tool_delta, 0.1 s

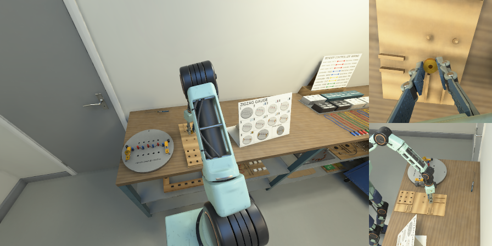R 50 660 613, 0 100 0, -84 0 -55, 27. Base. Camera 694, 0 69 72, 100 0 0

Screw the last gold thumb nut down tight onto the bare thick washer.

R501505468500500500490 B500500500
